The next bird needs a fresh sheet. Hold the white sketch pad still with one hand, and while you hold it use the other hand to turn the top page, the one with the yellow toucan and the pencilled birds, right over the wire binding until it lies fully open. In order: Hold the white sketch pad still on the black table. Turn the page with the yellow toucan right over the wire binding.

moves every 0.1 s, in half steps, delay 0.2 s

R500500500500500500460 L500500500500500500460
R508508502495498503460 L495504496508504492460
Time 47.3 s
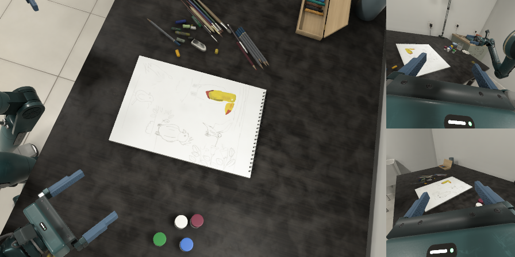C568 R467684282576512564565483426110e367723264 L434681402556507418418492443110e336712457

R521520506490496506460 L485510494520512479460
R540534511481494509460 L483516485535522462465
R557546518473492513460 L487524478550530446500
R562548530469490516460 L497528472556534433500
R559542543468490518460 L507530469555536428500
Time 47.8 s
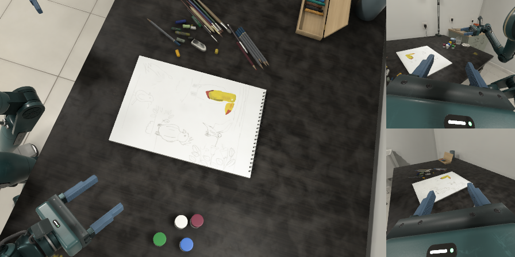C568 R473690284573522565569479430073e371722260 L431684400549513414413519454072e337712456

R550536553466492518460 L517530467554534426500
R540534559464492517460 L524530465552534423500
R534532557465492515460 L528530466551536423500
R533532553467494516467 L534530466551538423500
R540536544467496516500 L536530466548538424500
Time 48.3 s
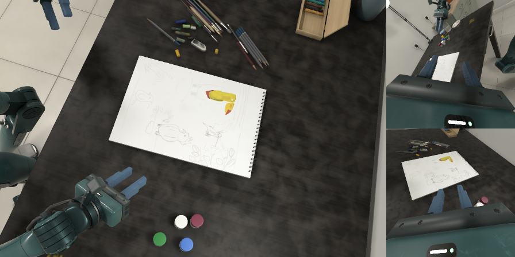C568 R487700297562552559578471445028e389712245 L435692391535530411442582505060e350713453

R548538538467496516500 L536530466546540425500
R549540532467496516500 L538530469545540427500
R546542527469496516500e595420493 L537526471542540431500
R541542524469496514500e588426506 L535524472540540437500
R537542516472500513500e576460525 L532524474539538440500
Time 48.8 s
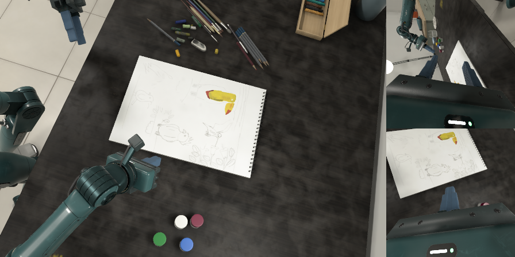C568 R498710307551576541584467458000e414695237 L445700382529547417514584552060e364712448

R534542513472500511500e562504544 L531524478536538444500
R533550517472500513500e558536562 L532526476539542442500
R532558519469500514500e558544574 L537528473542548437500
R524556517472500513500 L537528473545552434500
R515544513476500510500 L537528473547556434500
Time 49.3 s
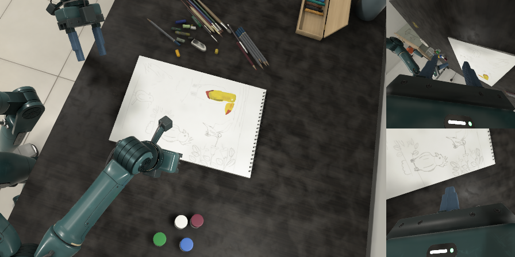C568 R508722310540590518588467467000e434689245 L453706375528561425572539558060e375707444

R507526506486502504500 L534530474549558437500
L532530476550560441500
R500502500498500499500 L532530476551564444500
L531530478550564447500
L529532479551566450500
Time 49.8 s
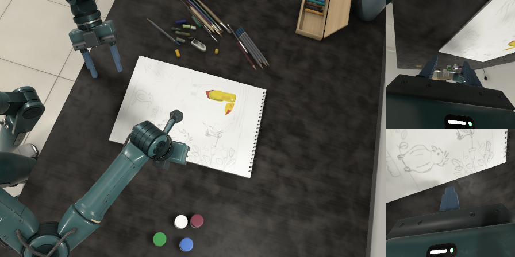C568 R511730312535594504590468471000e441694256 L463714369530575441595472512060e385701440

L526530480552568454500
L524530480553570459500
L521532483554572461500
L519532484553574465500
L516532486554574471500
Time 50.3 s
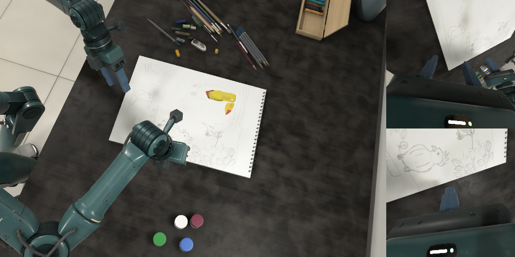C568 R511730312535594504590468471000e441694257 L470722363532587461561450439060e396692434

L516532486554576476500
L514532487555578480500
L508528492548568484500
L505522495538552492500
L503512497522530496500
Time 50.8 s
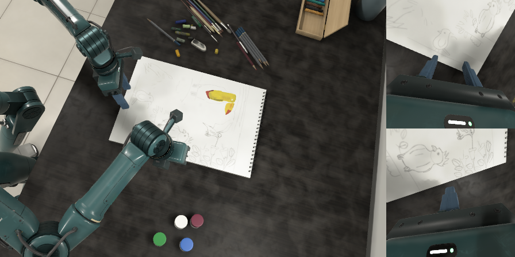C568 R511730312535594504590468471000e441694257 L474731360533593485494486401060e404683425

hold
hold
hold
hold
L501504502500500500500
L503506505
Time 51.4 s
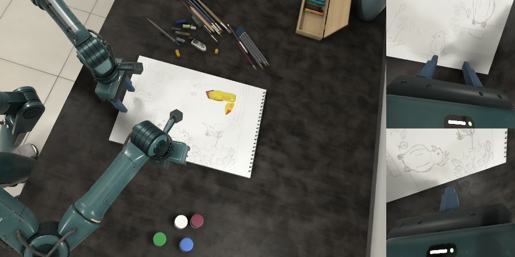C568 R511730312535594504590468471000e441694257 L475733359533594492475500403060e406680421

L504508507500502500500
L503508505e499496504
L503508505
R500500500 L503506505
L503508505500502500500
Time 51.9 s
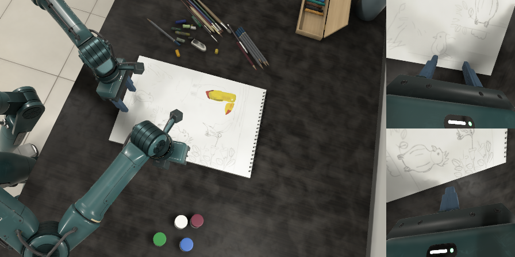C568 R511730312535594504590468471000e441694257 L476734361533594491474500403060e406680421

L505508505
L505508505
L503508505
L501506502
L499504502
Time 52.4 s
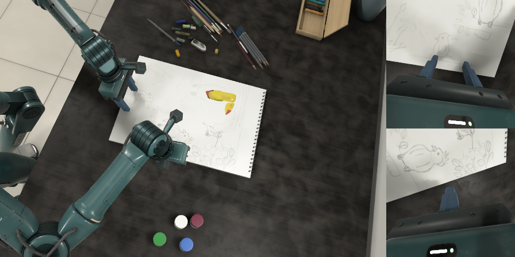C568 R511730312535594504590468471000e441694257 L477736362533594491473500404060e406681421

L500504500
L500506500
L500506500
L500504500
L500504500
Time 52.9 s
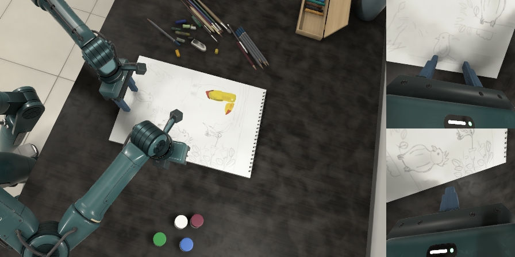C568 R511730312535594504590468471000e441694257 L477738362533594491473500404060e405681421

L500506500
L500500500
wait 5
L501504498
L501506498498502499500
L496508501
L489508503498502501500
L476508510499502502500
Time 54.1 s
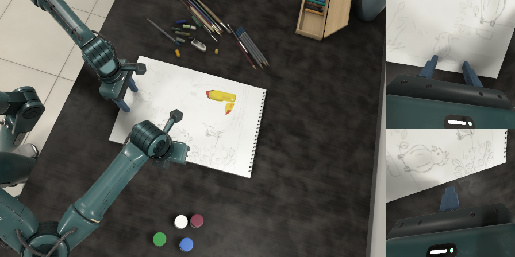C568 R511730312535594504590468471000e441694257 L477738362533594491473500404060e405681421

L467508516499504502500
L461508520
L463508521499502504500
L470508517
L478506513499502502500
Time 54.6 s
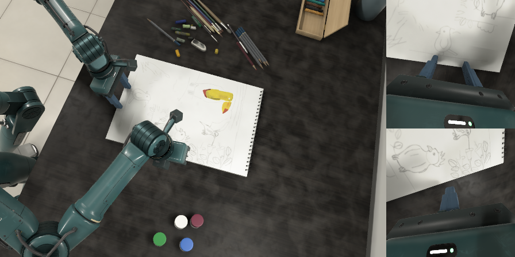C568 R511730312535594504590468471000e441694257 L470738365534593489470500405060e403682428

L488496507
L496488501501500502500
L489486503503500511500
L479490507505500518500
L470496510508500525500
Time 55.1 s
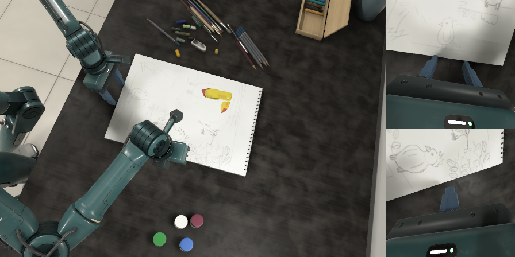C568 R511730312535594504590468471000e441694257 L466737367532594489469500405060e401683432

L464502511510502530500
L469508508508502525500
L477512508506500516500
L486516504504500509500
L496516501
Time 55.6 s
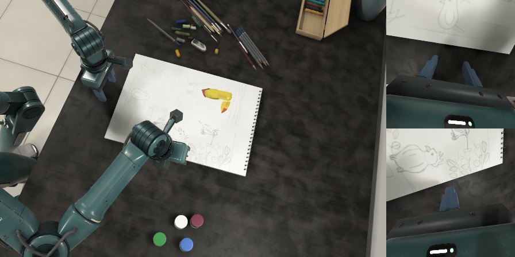C568 R511730312535594504590468471000e441694257 L459737370511599496469499405060e403680430

L500512500
L500504500
hold
hold
R500502500499500504500 L511498491500492500500
R500506500497500510500 L521498483500486500500
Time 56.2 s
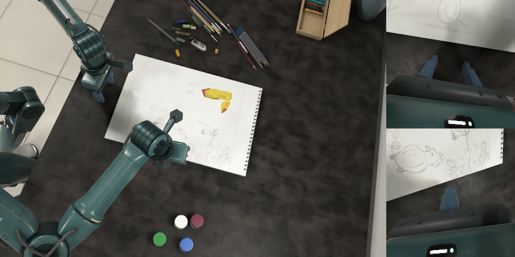C568 R511730312535594504590468471000e441694257 L458740370508600497469500405060e403681429

R500510500494500515500 L532500482500488500500
R500514500493500519500 L534502489
R502514499492502521500 L529500492
R502514499492502521500 L520500495501500498500
R501512498492500521500 L513500497
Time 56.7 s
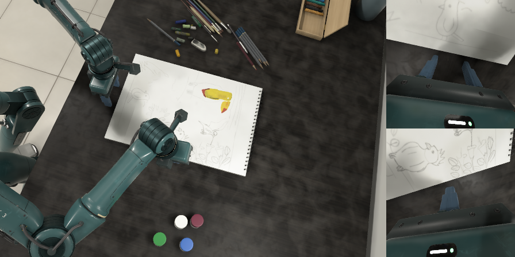C568 R511732312525597500593476472000e444694261 L463740367508600497476499403060e405681422

R501514498492500521500 L507500498
R501514498492502521500 L504496499
R501512498493502519500 L504492499
R500508500494500515500 L504488499498500491500
R500508500495500511500 L504486499495500480500
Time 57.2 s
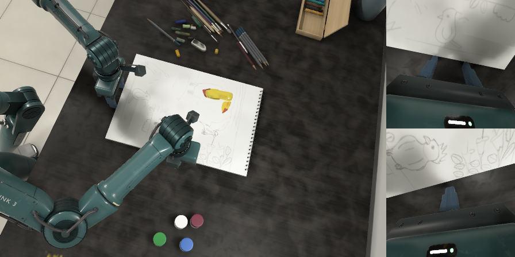C568 R511735312506600493595492471000e449694269 L466740366509600498475500403060e406680419

R502504501498500508500 L506486502492498469500
R502500499499500502500 L508488500491498464500
R500500500 L507492498490498462500
L507492498490500462500
L509492498490500462500
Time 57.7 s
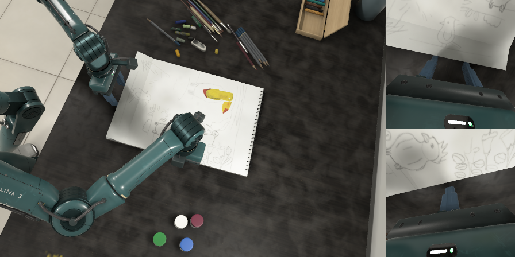C568 R511737311497599490596500471000e452693274 L468736366528596493476500403060e403681428

L511494499490500462500
L509500498490498462500
L511502499490498462500
L511506497490500462500
L511506499491500464500
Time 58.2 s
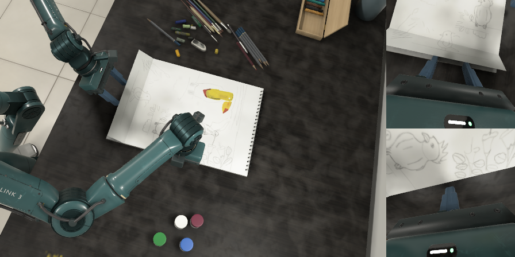C568 R511737311497599490596500471000e452693274 L470735366559579485476500403060e396686437

L506504500494500476500
hold
hold
hold
L502504499
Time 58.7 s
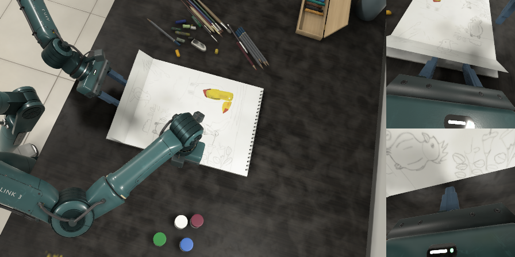C568 R511737311497599490596500471000e452693274 L472736365577561480475500403060e390695440

L507506498
L507510498
L504512499
L500512500
hold
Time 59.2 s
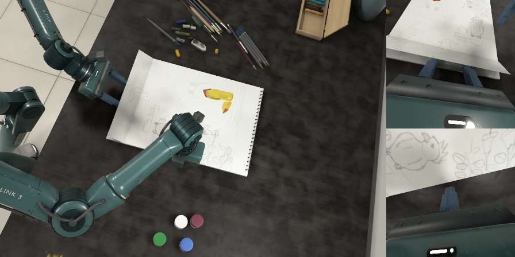C568 R511737311497599490596500471000e452693274 L473737365577561480475500403060e390695439

hold
L498514501
L498520501
L493526504
L485528508498500506500
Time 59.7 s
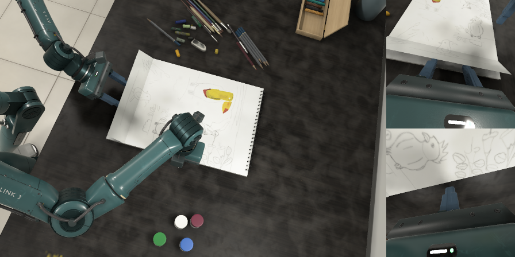C568 R511737311497599490596500471000e452693274 L473737365578560480475501403060e390695439

L477532514
L472532519500500508500
L467534520499502510500
L467534520
L472522517
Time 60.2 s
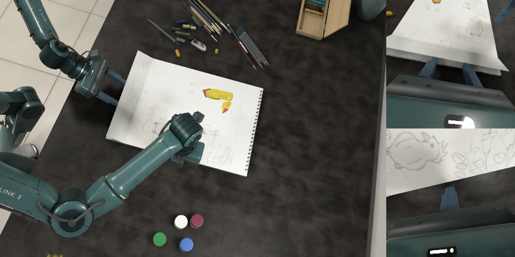C568 R511737311497599490596500471000e452693274 L470738366578559479474501404060e388696441

L472526519500500508500
L479530515
L484532512
L487534511
hold
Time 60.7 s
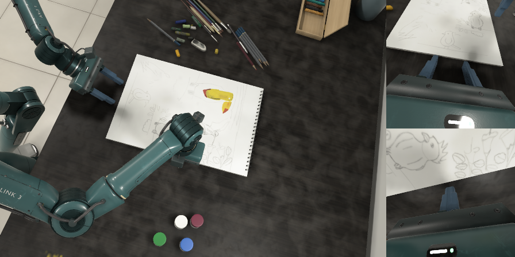C568 R511737311497599490596500471000e452693274 L466739368578558476470501405060e384697446

hold
R486502504501500498500 L496516522499492518460
R471502508502500494500 L508502538499490527460
R449502513503500488500 L525490559499488533460
R433502517504500485500 L544482572498486537460
R422502520507500483500e454520448 L552480575498486539466
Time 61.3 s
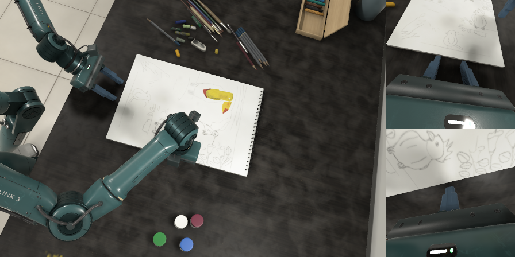C568 R508737312500600490596498471000e450695271 L467739371574563478472498404043e386694447

R419502521507500481500 L551488572498486539500
R417502523505500481500 L552496575498486539500
R419502521505498483500 L552502573496486536500
R422504520506498485500 L551508570496486536500
R424504520506500485500 L548514567499488535500
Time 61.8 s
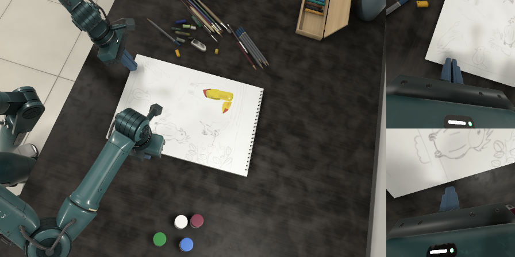C568 R488738318517598495594483471000e439698258 L480736391552584485487490401000e393678447

R439502516504500487500 L536520551499490527500
R459502512503500490500 L523524537499492518500
R480502505 L511518522
hold
hold
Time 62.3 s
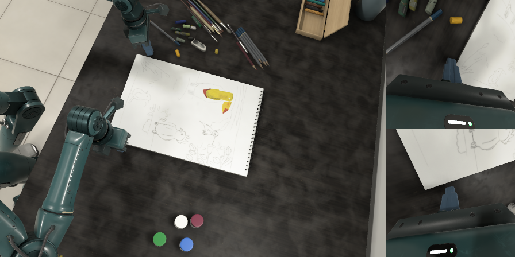C568 R471738323530595500591471472000e433699252 L490739406528595487501486401000e402676433

hold
R500500500
R499502502 L501504502
R501510504 L501502496
R500516508500498500500 L499498489501500498500
R501514513 L495498480
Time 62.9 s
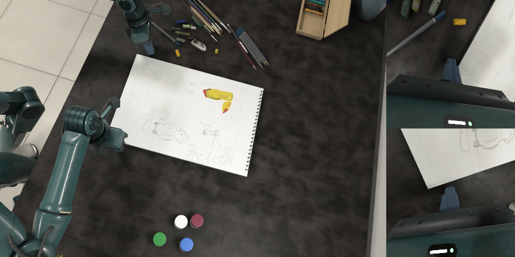C568 R470739323530595500591471471000e433700252 L490740407527595487501486401000e403676432

R502506515 L495500482
R501502513 L493500490
R493502510 L491502495
R483500516502502499500 L484502500500502500500
R471500521 L477500502500504500500
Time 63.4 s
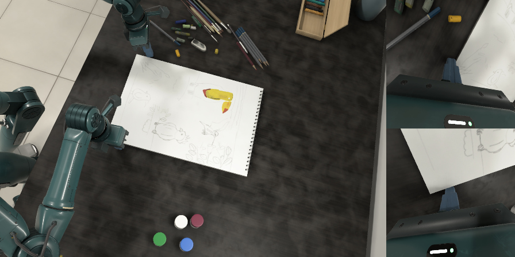C568 R471741325530595499591471472000e433702255 L489739404529595488502487401000e402676433

R467500522504502501500e501510511 L474500503
R469500522504502501500e508500508 L474500503498504501500
R474500520504502501500e510494507 L479500500498504501500
R481500516e509494505 L484500498498504501500
Re505496504
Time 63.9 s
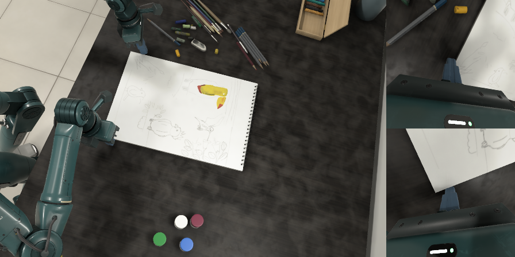C568 R464741328531595498591470470000e434703257 L484739407529595488500488401000e399677440

R495500509 L494500492
hold
hold
hold
R501500513513500497500 L496502484491502502500
R500500515522500494500 L495504480486502504500
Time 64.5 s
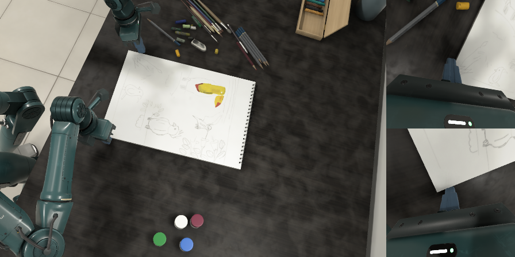C568 R462741329530595498590470469000e435702257 L483739407529595488499488401000e398677442

R500500516522498494500 L494504478486502504500
R495500519517498499500 L494504478491502504500
R488502520
R483502522
R481502522
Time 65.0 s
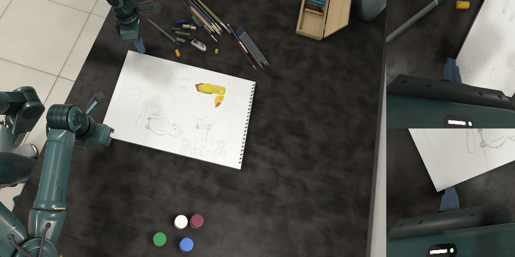C568 R462741329533594507589471466000e432700252 L483739407527595483499482402000e397678442

R481502522508498500500
R486502521
hold
hold
hold
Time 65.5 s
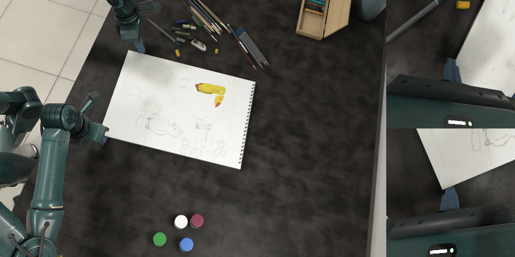C568 R459741330534594507589470466000e432701252 L483739407527595483499483402000e397678442

R497498518
R495496517
R490496520
R486496521
R484496520
R486496519
R493496519
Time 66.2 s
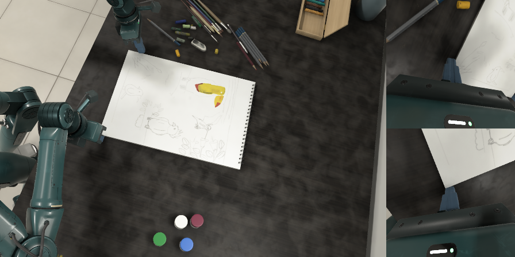C568 R457741331533594507590471466000e431702253 L483739407527595483499483402000e397678442

L494504476
hold
hold
R501496504 L498500491
R507494496 L501496502493502502540
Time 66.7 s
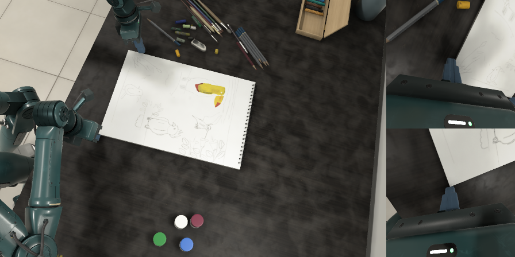C568 R454741331533594507590472466000e431703254 L483739407527595483499483402000e397678442

R544486485502498494500 L498484501496504501540
R586480476496500491500 L490472493501504502540
R607476474496500491500 L472474474509508507540
R611478473496500491500 L455484459512514510540
R613484473495498488500 L440496446515518513500
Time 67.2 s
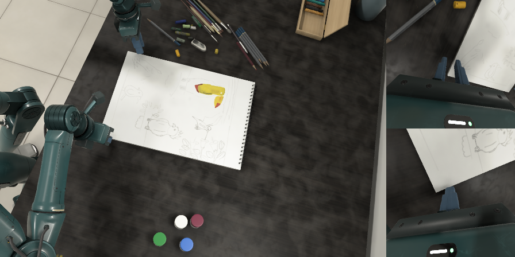C568 R466737328537593508588468466000e432698251 L481736406525595482497482402025e397676443

R613494473495498488500 L435504443519520514500
R613498473495500488500 L434512440519522514500
R615498474495500488500 L439518444517520513500e514494479
R613496475495500488500 L455522460512514510500e514496481
R615496474495500488500 L472522474509508507500
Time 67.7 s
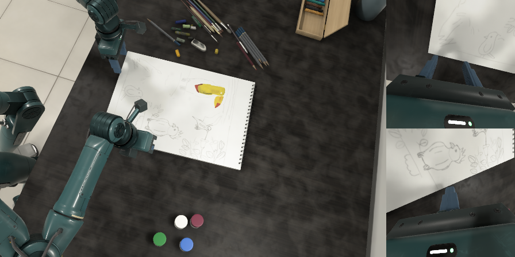C568 R496734321545589504585459469000e437693251 L466736392513599494481496402060e399674441

R613498473495500488500 L487514488
R613498473495500488500
R613498475495500488500
R612498477495500488500
R614498480495500488500
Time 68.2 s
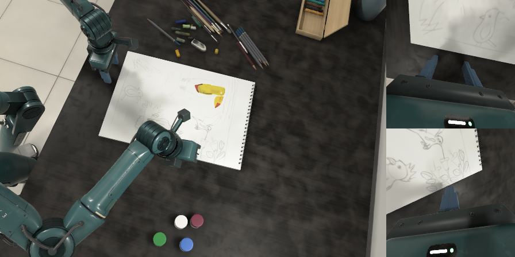C568 R526733313553585500581450471000e443693259 L461740387509600499477501403060e400674438

R613500484496500491500
R607502490
R599504496
R582510502
R562522507499500498500
